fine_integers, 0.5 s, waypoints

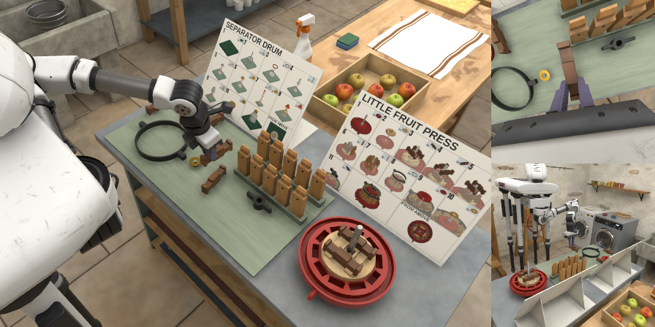R 600 66 161, 23 -1 -97, -7 -100 0, 19. Base. Camera 157 -489 931, 48 45 -75, 70 -71 2
60015,6568,16082,31128,-1080,3570,1930,0,0,0

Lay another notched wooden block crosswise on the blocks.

62298,-12974,19248,31211,-725,3621,0,-11,-5,1
